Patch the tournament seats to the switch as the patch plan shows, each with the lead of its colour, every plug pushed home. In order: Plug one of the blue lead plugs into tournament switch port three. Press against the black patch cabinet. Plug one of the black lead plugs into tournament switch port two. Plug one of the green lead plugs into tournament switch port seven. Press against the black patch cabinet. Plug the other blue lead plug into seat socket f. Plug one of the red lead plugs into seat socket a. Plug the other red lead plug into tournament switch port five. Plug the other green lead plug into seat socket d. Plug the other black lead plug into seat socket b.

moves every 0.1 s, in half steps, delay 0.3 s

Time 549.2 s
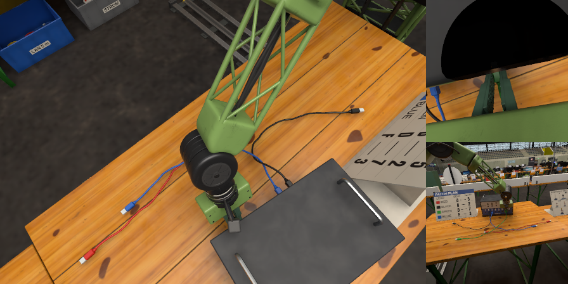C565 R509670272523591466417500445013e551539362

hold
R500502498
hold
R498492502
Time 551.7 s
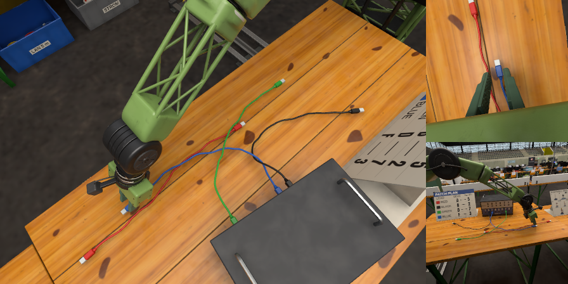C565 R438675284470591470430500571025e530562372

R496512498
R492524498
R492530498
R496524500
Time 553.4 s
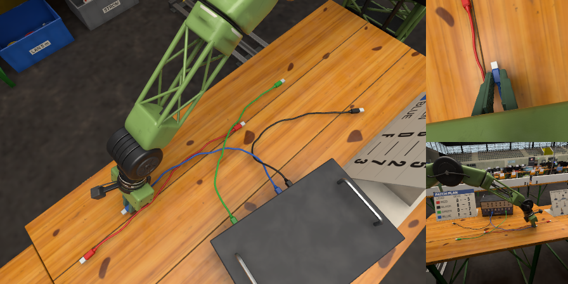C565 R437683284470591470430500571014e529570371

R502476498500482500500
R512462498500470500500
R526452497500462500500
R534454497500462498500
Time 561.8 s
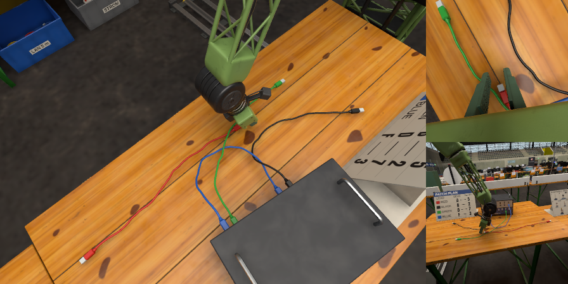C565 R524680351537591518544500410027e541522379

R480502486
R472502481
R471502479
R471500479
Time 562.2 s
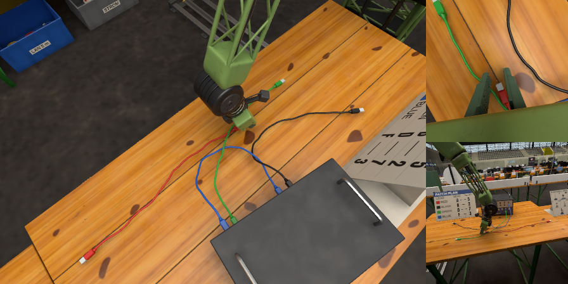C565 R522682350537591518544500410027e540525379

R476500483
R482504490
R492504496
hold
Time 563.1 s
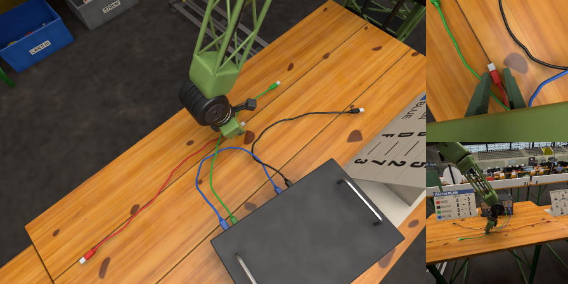C565 R515683344537591518544500410027e538530378

R500498500500502500500
R500486498500514500500
R502472494500528500500
R506458486500542500500
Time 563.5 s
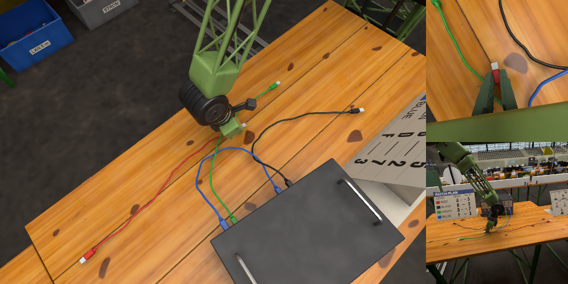C565 R515682344537591518544500410013e538530378

R513450476500550500500
R517452472500544498500
R517464472500532498500
R510482482500516500500
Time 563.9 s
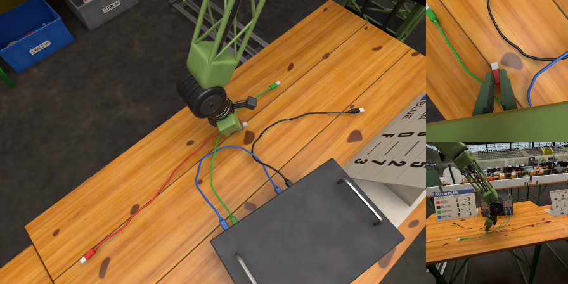C565 R515677343540591511525500403013e538525381

hold
hold
hold
hold
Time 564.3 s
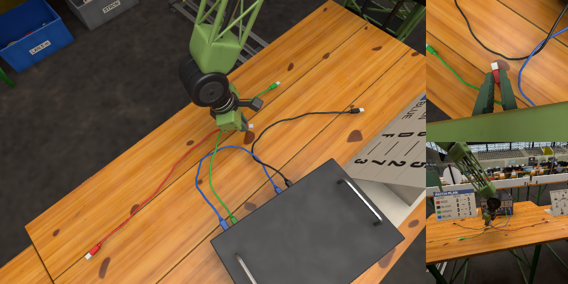C565 R518669338542591501501500400013e540518383

R502496498500504500500
R508484484500516500500
R517470468500530500500
R531458447498544500500
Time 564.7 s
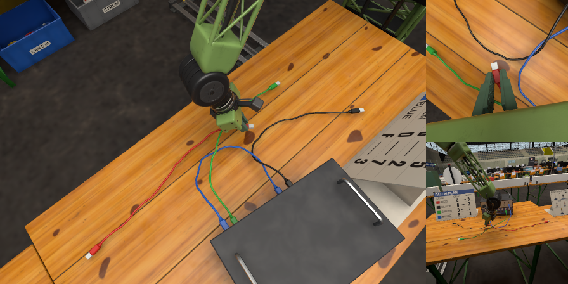C565 R518669338542591501501500400013e540518383

R542454431498556500500
R546456421500562500500
R548464417500564500500
R548472415498564500500
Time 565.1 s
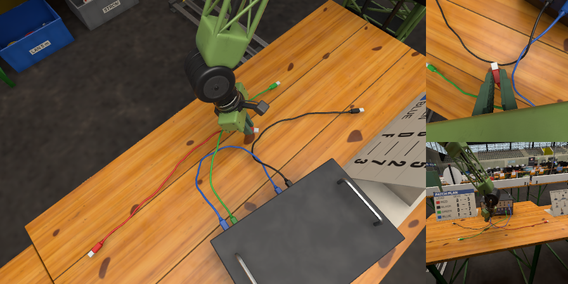C565 R522663331541591492480500402013e544512383

R548478417498562500500
R542486427500552500500
R535494441500538500500
R525498459498522500500
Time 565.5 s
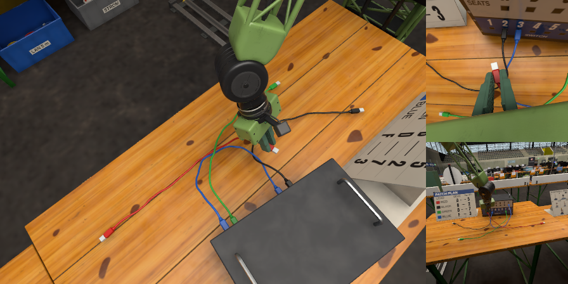C565 R533655313532591474437500423013e556503379

R517500474
R510500486500500500500
hold
R502498498
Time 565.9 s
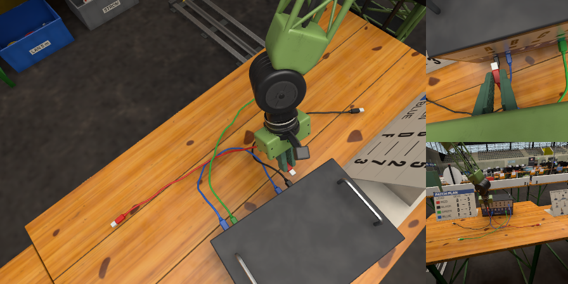C565 R541653300523591465417500445013e565501373

hold
hold
hold
R502500498
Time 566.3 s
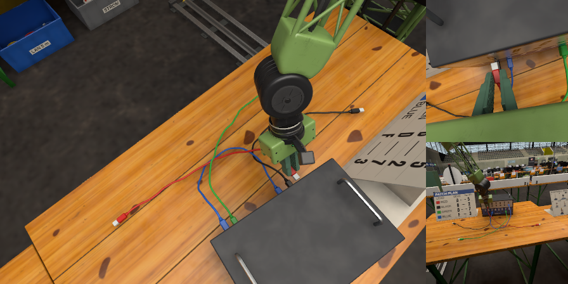C565 R542653298523591465416500445013e567501372

R504502494
R506502490
R506500486
R508500486
R512500484
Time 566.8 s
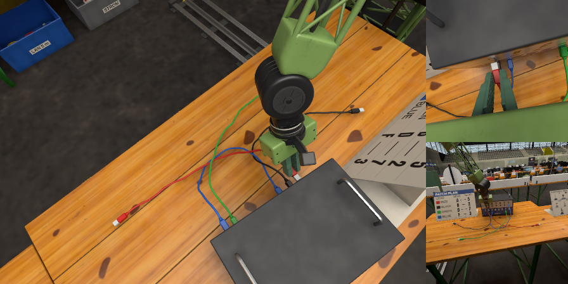C565 R543653298523591465417500445013e567501372

R512498482
R512498482
hold
hold
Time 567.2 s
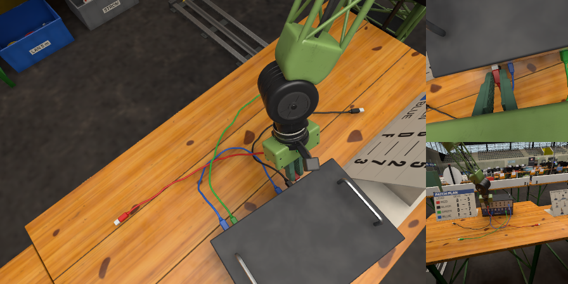C565 R544653295523591465417500445013e568502370

R502500496
R500500498
R500500500
hold
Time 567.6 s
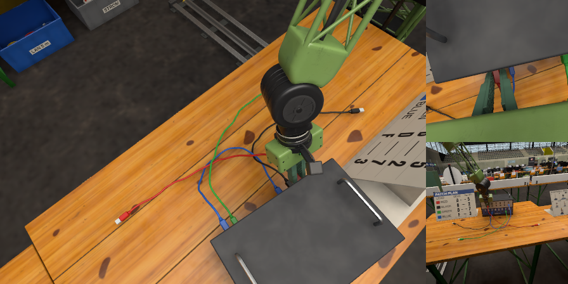C565 R545653294523591466416500445013e569502370

hold
R502500498500500500514
R502500498500500500512
hold
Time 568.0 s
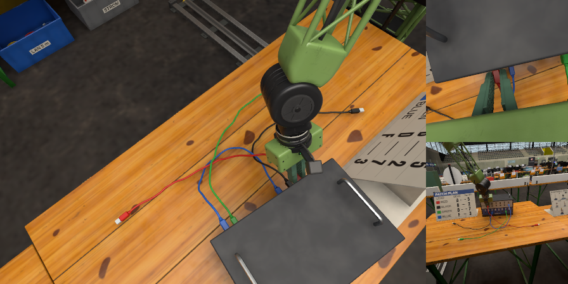C565 R545653294523591465416500445013e569502370

hold
R498492502
R494474510
R472464511500510500500
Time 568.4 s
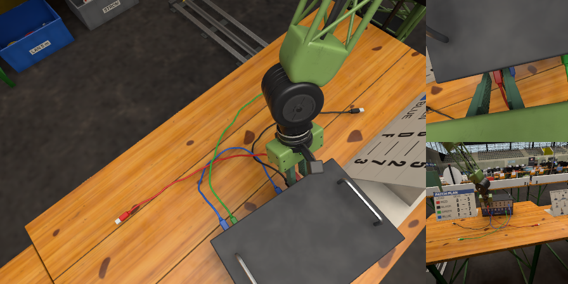C565 R545653294523591465416500445024e569502370

R438468504500522500500
R408478494500532500500
R388488483500540500500
R379498477500542500500
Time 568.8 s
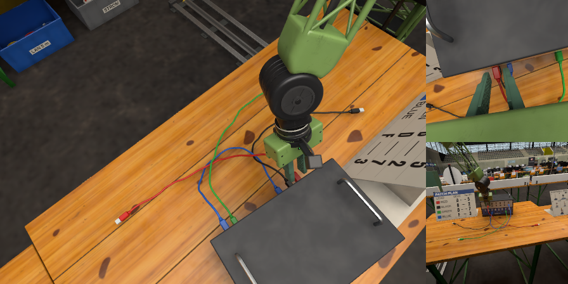C565 R542649296522591464415500448025e569499373

R373508475500542500500
R373514477498542500500
R376518481498542502500
R376524481500542502500
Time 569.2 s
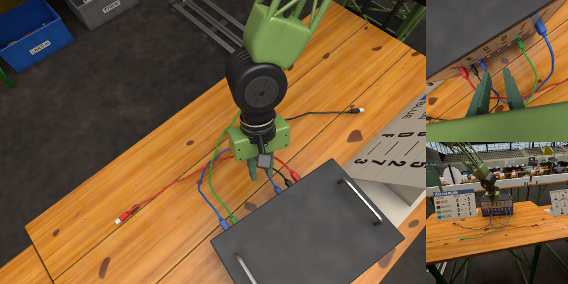C565 R519645293511591460404500473025e561502376

R374528479500542502500
R372530479498542502500
R377534477498542502500
R379540473500544502500
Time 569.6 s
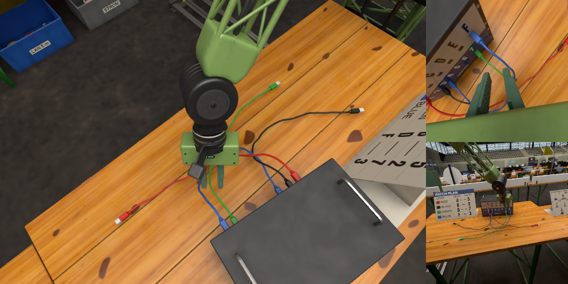C565 R492649288499591459400501504025e550514376

R379546471500544502500
R385548473500542502500
R395552473498540502500
R409554476498538502500
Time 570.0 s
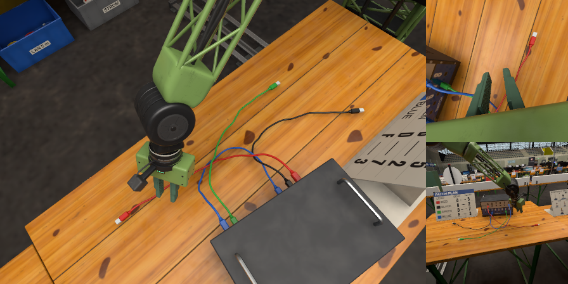C565 R465656284486591461407500536025e540532374

R430554484500536502500
R454546493500530502500
R478534497498518502500
R492526500500510502500
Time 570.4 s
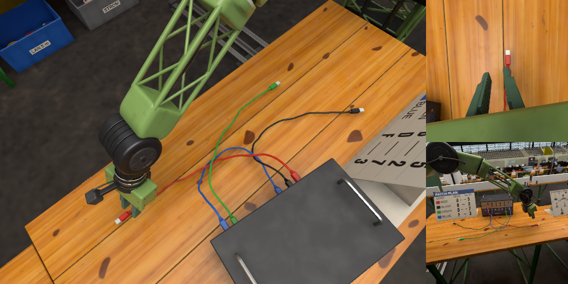C565 R442667278475591467421501562025e532560371

R498514500500504502500
R500506498
hold
hold
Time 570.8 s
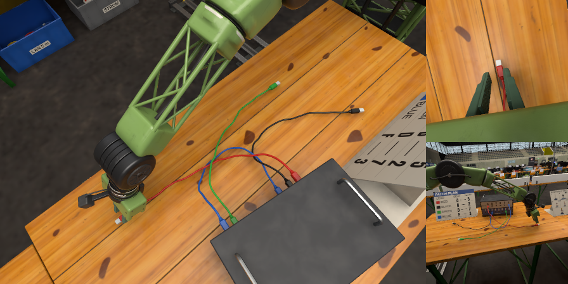C565 R436675277470591472432500574025e531573369

R496512502
R492522504
R492528504
R496524502
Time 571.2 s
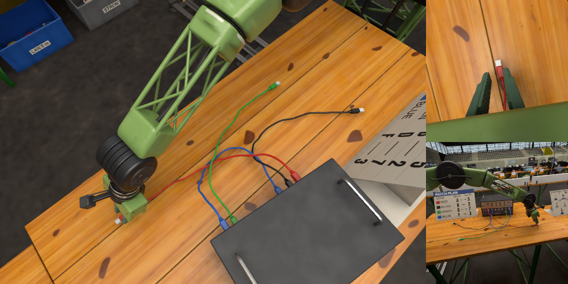C565 R436676277469591472432500574025e531574369

R498518500
R498512500
hold
hold
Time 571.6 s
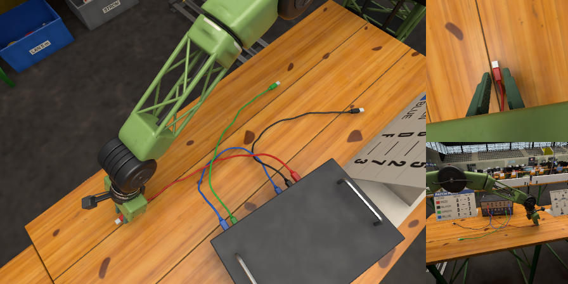C565 R434681278469591472432500574025e530579369

R500502500
hold
hold
hold
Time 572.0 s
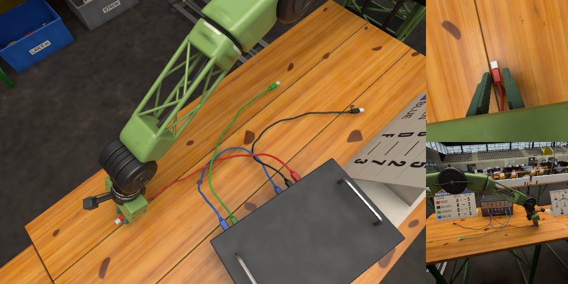C565 R434682278469591471432500574025e530580369

R500500500500500500482
hold
hold
hold
R500500500
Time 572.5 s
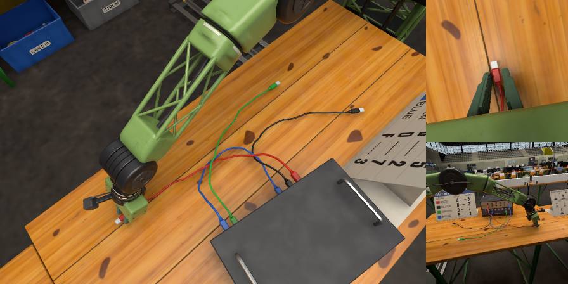C565 R434683278469591471432500574018e530580369

hold
R500492500500496500500
R502476500500486500500
R510460508500478500500
R520450516500472500500
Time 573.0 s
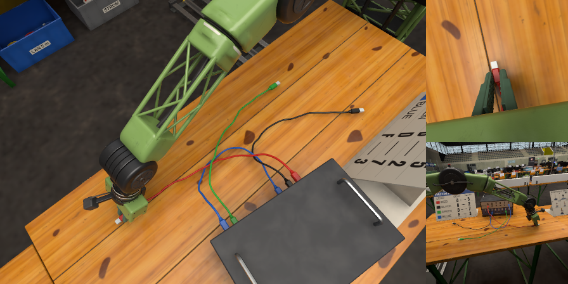C565 R434683278469591471432500574013e530580369

R526452519500472500500
R524460515500476498500
R516476508500484498500
R506490504
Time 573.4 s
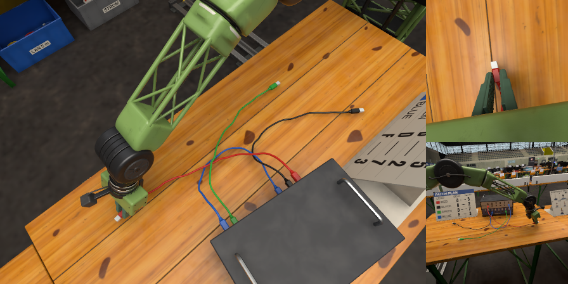C565 R436675280473590467422499563013e529569371

R502498500
R500500500
hold
hold
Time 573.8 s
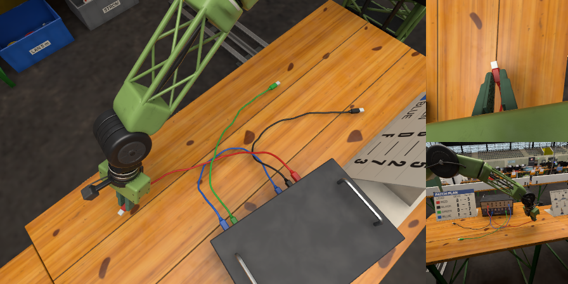C565 R439669282478591464415500553013e529560374

R520488512500490500500
R541472525500478500500
R565454538500470500500
R581456544502462498500
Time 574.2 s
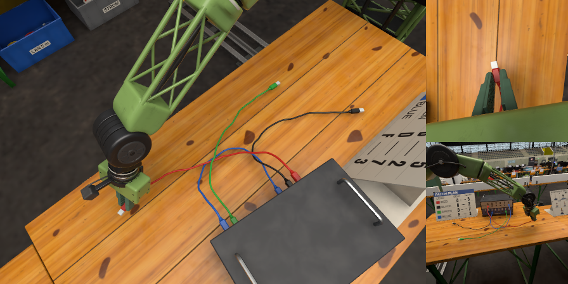C565 R439669282478591464415500553013e529560374

R593464546502458498500
R601472543502458498500
R607486535502458498500
R611496527500458498500
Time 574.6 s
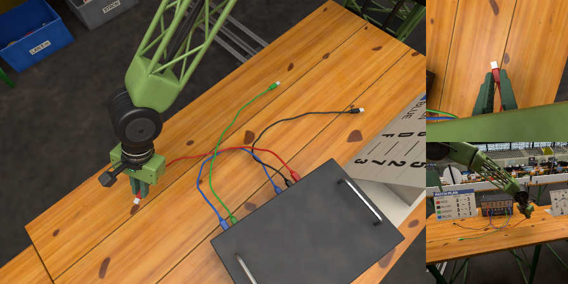C565 R452662289485590460406499533013e532540378

R614508517500458498500
R614516507502458498500
R612524495502458498500
R610532487500458498500
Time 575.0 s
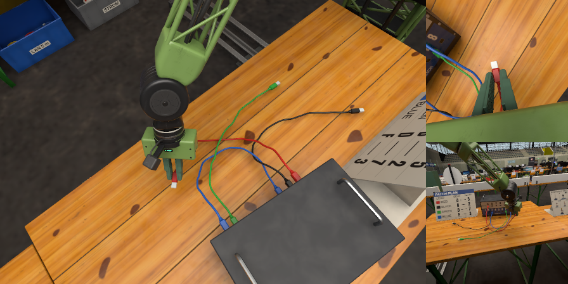C565 R475658297498591458400499502013e539523381

R609538475500458498500
R603536465500460498500
R583530458500464500500
R559524461500472500500
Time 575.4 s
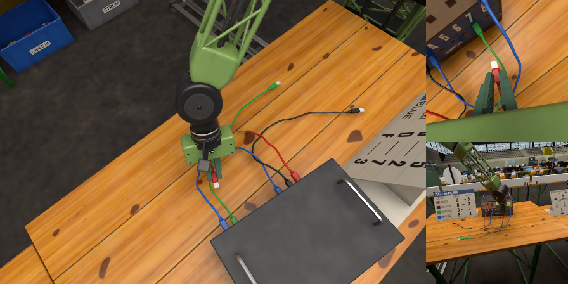C565 R499663297511591459404499471013e545520377

R537514469500484498500
R523504477
R510498486500500500500
R504498492
